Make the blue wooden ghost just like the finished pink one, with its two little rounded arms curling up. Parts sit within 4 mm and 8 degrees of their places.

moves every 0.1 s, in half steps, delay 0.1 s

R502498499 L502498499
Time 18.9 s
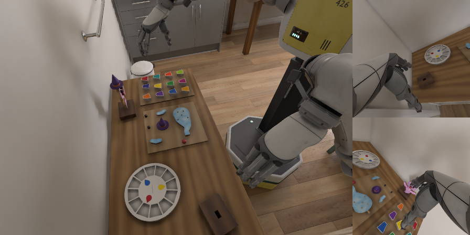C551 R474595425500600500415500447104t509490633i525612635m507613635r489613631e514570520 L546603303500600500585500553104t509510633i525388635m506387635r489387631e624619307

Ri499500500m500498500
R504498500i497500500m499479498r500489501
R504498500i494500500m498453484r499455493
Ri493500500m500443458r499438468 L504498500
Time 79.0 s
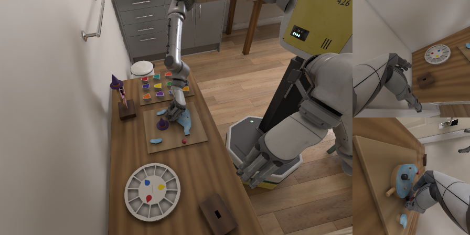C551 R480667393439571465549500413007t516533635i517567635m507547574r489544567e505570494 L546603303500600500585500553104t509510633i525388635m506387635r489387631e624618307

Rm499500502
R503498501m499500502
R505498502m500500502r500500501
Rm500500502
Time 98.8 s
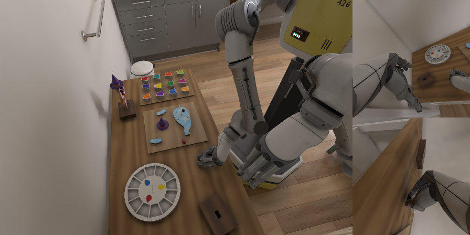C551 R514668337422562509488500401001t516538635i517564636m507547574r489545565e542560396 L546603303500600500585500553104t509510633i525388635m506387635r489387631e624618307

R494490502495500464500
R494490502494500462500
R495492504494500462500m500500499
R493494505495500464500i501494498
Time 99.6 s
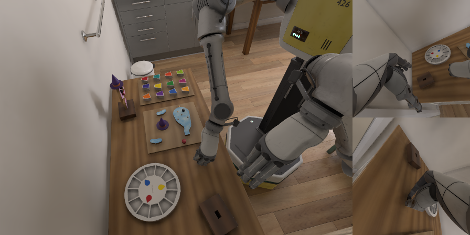C551 R513667337463593505488501401001t516538635i517563636m507548573r489545565e526551411 L546603303500600500585500553104t509510633i525388635m506387635r489387631e624618307

R497500508494500462500
R492498501493500464500e562468438
R489490498491500465500e572474430
R493490503495500465500e539498462
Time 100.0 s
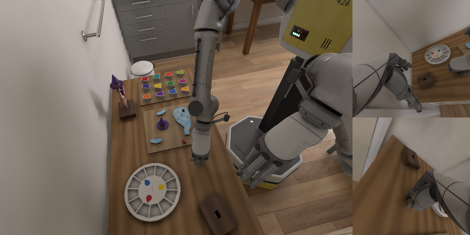C551 R512667336488599500488499401001t516538635i517563636m507548573r489545564e529546408 L546603303500600500585500553104t509510633i525388635m506387635r489387631e624618307

R495500508497500465500
R489498506497500465500
R494502507495500464500e481544512
R495500504495500464500e472550521
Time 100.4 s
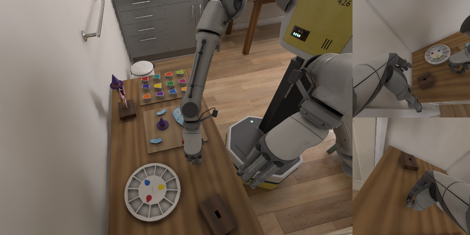C551 R512667337514599498488500401001t516538635i518563636m507548573r489545564e533547404 L546603303500600500585500553104t509510633i525388635m506387635r489387631e624618307

R495498504496500467500e471552526 Le500500500
R495500504496502472500
R498502505496502478500e482546520
R494496502496500484500 Le497496499
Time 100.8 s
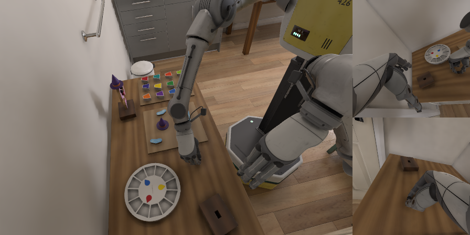C551 R512667337537593495488500401001t516538635i518563636m507548573r489545564e528556409 L546603303500600500585500553104t509510633i525388635m506387635r489387631e625618307

hold
R501494502499500496500
hold
hold
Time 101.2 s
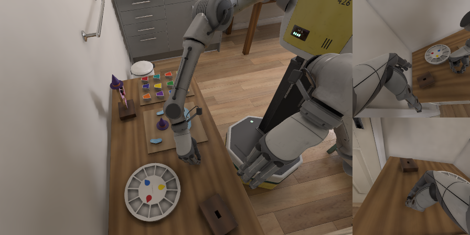C551 R512667337542591495488500401001t516538635i518563636m507548573r489545564e526560411 L546603303500600500585500553104t509510633i525388635m506387635r489387631e625618307

hold
R501498502500502504500
R503498503502502512500
R505498502502502516500
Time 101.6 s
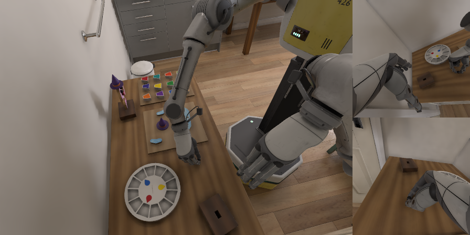C551 R511667337540591494487500401001t516538635i518563636m507548573r489545564e526559411 L546603303500600500585500553104t509510633i525388635m506387635r489387631e625618307

R505500502502502516500
R503500503503502514500
R503500503502502510500
R503500503
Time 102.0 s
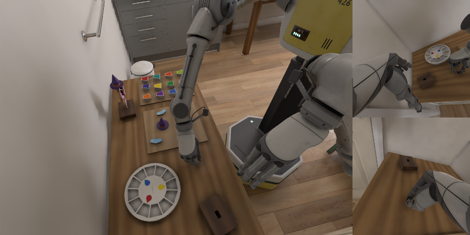C551 R512668337530595496486500401001t516538635i518563636m507548573r489545564e527555409 L546603303500600500585500553104t509510633i525388635m506387635r489387631e625618307

hold
R501502504
hold
R501498504
Rt502506498i500495499m500500501r500500501
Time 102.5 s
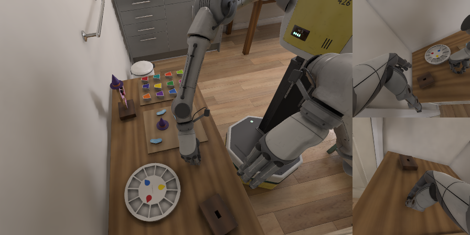C551 R512668337529596496485500401001t517539635i517563636m507548573r489545564e528554409 L546603303500600500585500553104t509510633i525388635m506387635r489387631e624618307

Rt502506498
Rt502506498
Rt502505499
Rt502505499
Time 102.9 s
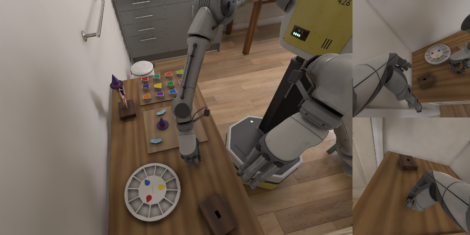C551 R512668337529596496485500401000t517539634i517564636m507548574r489545565e528554409 L546603303500600500585500553104t509510633i525388635m506387635r489387631e625618307

Rt502504499i501495499
Rt501502499i500498499
Rt500500499i500501500
R503498501t500499500
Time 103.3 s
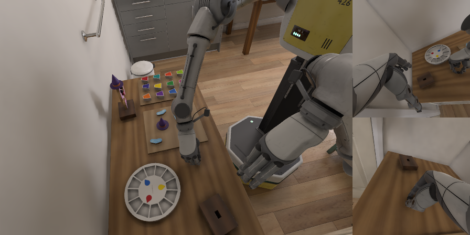C551 R512668337529596496485500401001t517538634i517564636m507548574r489545565e528554409 L546603303500600500585500553104t509510633i525388635m506387635r489387631e625618307

Ri500501500
Rt500499500i500501500
Rt500498500i500503500
Rt499494500i499506500m500500501r500500501
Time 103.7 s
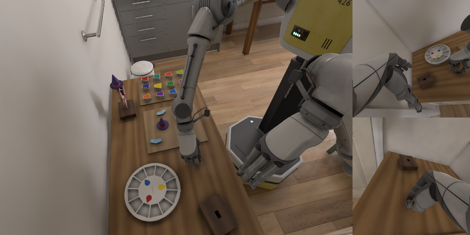C551 R512668337529596496485500401003t516537634i517565636m507548574r489545565e528554409 L546603303500600500585500553104t509510633i525388635m506387635r489387631e625618307

Rt499495500i499504500m500500502r500499503
Rm500500502r500499504
Rt500498500m500500502r500499504
Rm500500502
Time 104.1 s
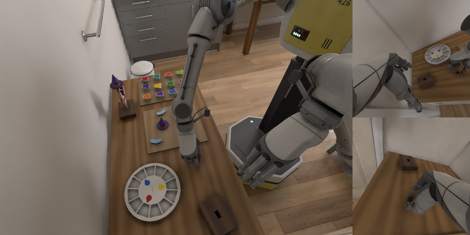C551 R512668337529596496485500401010t516532634i516570636m507548576r489543569e528554409 L546603303500600500585500553104t509510633i525388635m506387635r489387631e625618307

Ri500499499m500500502
Rm500500502r500500501
Rt500501500m500500502
hold
Rm500499502
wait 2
R501494504501500504500t500499500
R501492504500502506500
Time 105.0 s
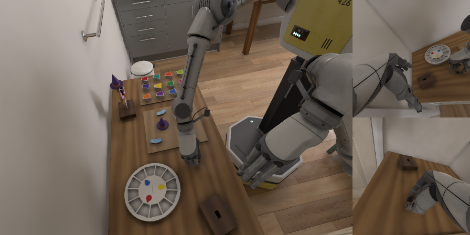C551 R512668337529596496485500401009t516532634i516569635m507547581r489543571e528554409 L546603303500600500585500553104t509510633i525388635m506387635r489387631e625618307

R503488503502504510500
R503486503501504513500
R503488503502506516500
R503492503505508518500
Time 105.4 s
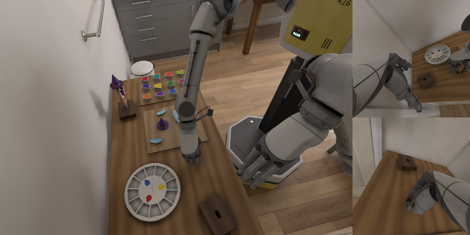C551 R512666337522597496483500401010t515532634i516569635m507547581r489543571e529549408 L546603303500600500585500553104t509510633i525388635m506387635r489387631e625618307

R505492502505510519500
R505494502505510519500
R503496503505508518500
R501498504504506516500
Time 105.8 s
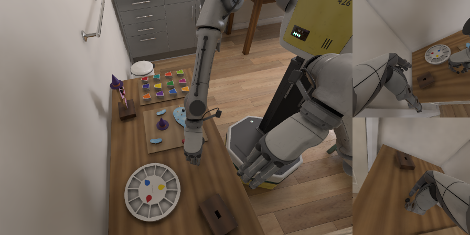C551 R512665337509600498476500403010t515532634i516569635m507547581r489543571e532544406 L546603303500600500585500553104t509510633i525388635m506387635r489387631e625618307

R501498504502506512500
R501496504501504508500
hold
R501498504
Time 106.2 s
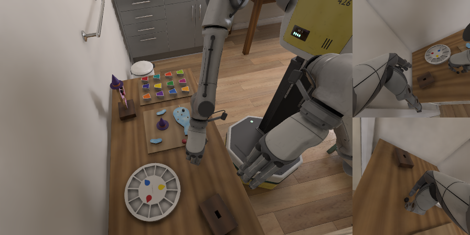C551 R512665337500600500473500404010t515532634i516569635m507547581r489543571e534542404 L546603303500600500585500553104t509510633i525388635m506387635r489387631e624618307

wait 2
Rt500499500i500502501
Rt498491502i499513503
Rt496476502i499528502
Rt495466499i500535498
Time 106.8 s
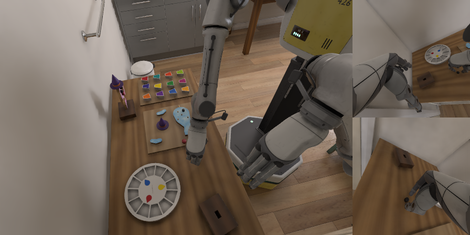C551 R512665337500600500473500404015t515529635i516574637m507547581r489543571e534542404 L546603303500600500585500553104t509510633i525388635m506387635r489387631e624618307

Rt495469497i501528496
hold
hold
hold
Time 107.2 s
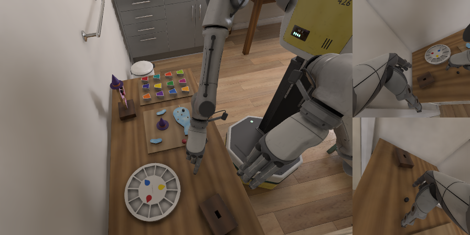C551 R512665337500600500473500404071t509492633i516611635m507547581r489543571e534542404 L546603303500600500585500553104t509510633i525388635m506387635r489387631e624618307

hold
Rt501504501i500495501
Rt501507501i500491501
Rt502510501i500490501
Rt502510500i500490500
Rt502510500i500490498
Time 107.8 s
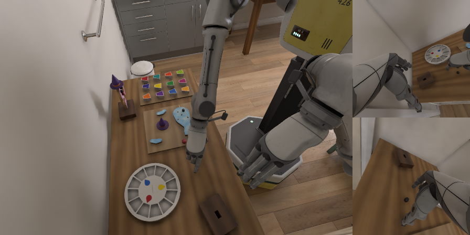C551 R512665337500600500473500404061t510497634i517603636m507547581r489543571e534542404 L546603303500600500585500553104t509510633i525388635m506387635r489387631e624618307

Rt502509497i500490495
Rt502510493i499491492
Rt503510490i500491490
Rt502509491i500491493
